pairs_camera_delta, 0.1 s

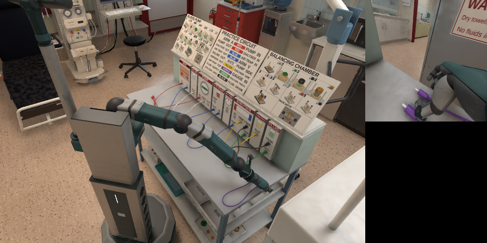R 440 358 1322, 36 48 80, 67 47 -58, 39, tips 15 10 115, 15 84 116, 6 43 74. Base. Camera 1978, 0 -77 -64

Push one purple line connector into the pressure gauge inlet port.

position x=-9 y=-7 z=+7 rotation rx=+0.0 ry=-0.4 rz=-0.3 grip=+1 thumb thumb_x=+0 thumb_y=-1 thumb_z=+1 index index_x=+0 index_y=+0 index_z=+0 middle middle_x=+0 middle_y=+0 middle_z=-1
